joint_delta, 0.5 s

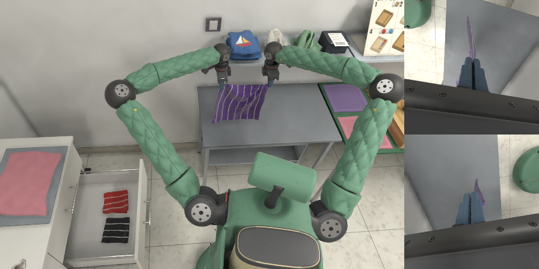R joints 139 18 -128 94 -49 79 131, 761 -28 1071, 3 -13 -99, -97 -23 0, 2. L joints 139 45 -123 107 125 -81 -29, 710 218 1069, 2 -10 -99, 98 20 0, 2. Torso joints 457. Base. Camera -419 222 2120, 61 5 -79, 12 -99 3

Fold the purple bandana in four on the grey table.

R500500500500500500500502 L500500500500500500500498 B500500500
